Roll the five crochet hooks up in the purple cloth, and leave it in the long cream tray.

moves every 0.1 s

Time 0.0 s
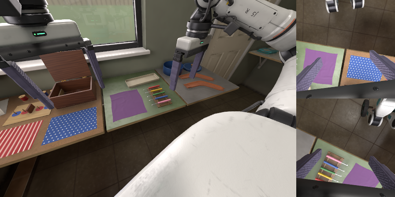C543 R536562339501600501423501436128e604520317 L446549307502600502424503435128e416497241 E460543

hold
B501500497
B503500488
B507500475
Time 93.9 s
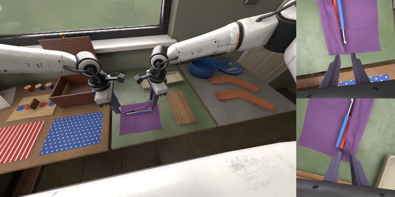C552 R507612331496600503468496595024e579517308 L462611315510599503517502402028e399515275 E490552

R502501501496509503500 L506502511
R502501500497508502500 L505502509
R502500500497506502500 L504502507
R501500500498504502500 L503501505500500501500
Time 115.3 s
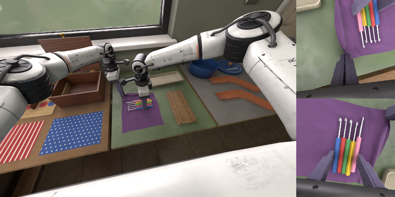C552 R493623335501600499480501598062e559525311 L460621346513598484516482403002e430539290 E490552

hold
hold
hold
hold
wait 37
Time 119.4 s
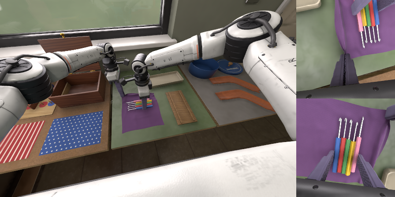C552 R493623335501600499480501598062e559525311 L460621346513598484516482403002e430539290 E490552

R500500500500500501506
R499501500
hold
R500502500
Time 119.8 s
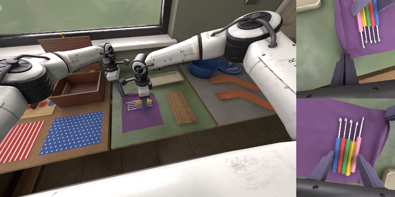C552 R493623335501600499480501598062e559525311 L460621346513598484516482403002e430539290 E490552

R500503500
R500503500500500500497
hold
R500501500500500500497
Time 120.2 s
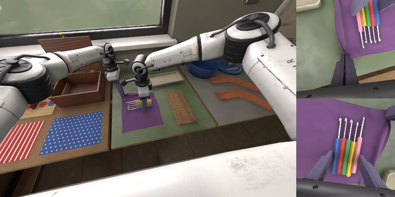C552 R493624335501600499480501598068e559525311 L460621346513598484516482403002e430538290 E490552

hold
hold
R500500500500500500497
R500500500500500500497
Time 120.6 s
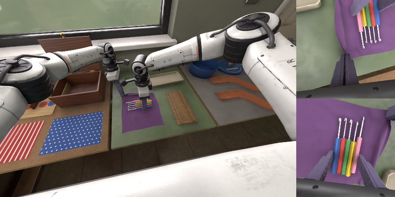C552 R493624335501600499480501598065e559525311 L460621346513598484516482403002e430538290 E490552

hold
hold
hold
R500500500500500500497
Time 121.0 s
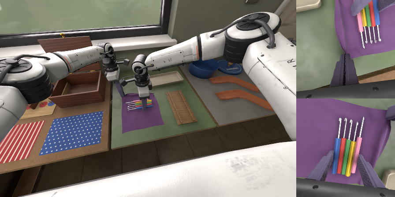C552 R493624335501600499480501598063e559525311 L460621346513598484516482403002e430539290 E490552

hold
R500500500500500500509
hold
hold
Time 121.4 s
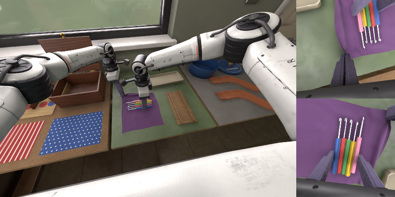C552 R493623335501600499480501598062e559525312 L460621346513598484516482403002e430539290 E490552

R500500500500500500497
R500500500500500500509
hold
hold
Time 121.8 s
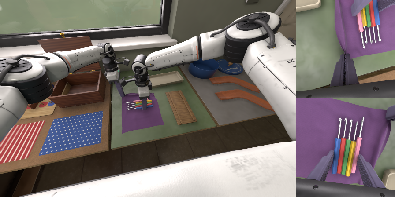C552 R493623335501600499480501598063e559525311 L460621346513598484516482403002e430538290 E490552

hold
hold
hold
hold
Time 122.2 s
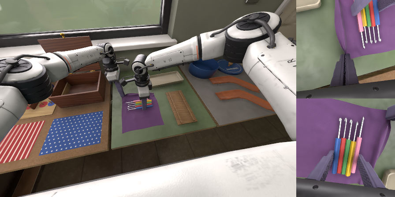C552 R493623335501600499480501598062e559525311 L460621346513598484516482403002e430538290 E490552

hold
hold
hold
hold
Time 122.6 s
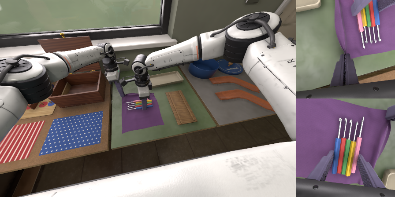C552 R493623335501600499480501598062e559525311 L460621346513598484516482403002e430538290 E490552

hold
hold
hold
hold
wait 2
